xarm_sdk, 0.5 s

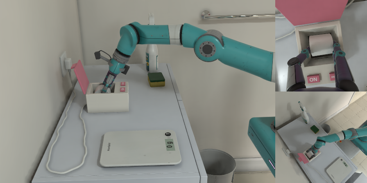R 672 -220 875, 48 -5 -88, -9 -100 0, 52, tips 0 -31 124, 10 35 132, -10 36 132. Camera 549 817 1320, 0 -91 -41, -100 1 -3
arm.set_servo_cartesian([671.7, -220.1, 874.5, 179.8, -28.5, -5.1])
arm.set_gripper_position(417)
arm.move_thumb(0.0, -30.9, 123.7)
arm.move_index(9.7, 34.9, 132.0)
arm.move_middle(-9.7, 35.9, 132.0)

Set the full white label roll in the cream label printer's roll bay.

arm.set_servo_cartesian([671.6, -221.2, 866.5, 180.0, -28.2, -5.2])
arm.set_gripper_position(297)
arm.move_thumb(0.0, -17.4, 121.2)
arm.move_index(10.7, 26.0, 132.3)
arm.move_middle(-9.7, 25.4, 132.5)
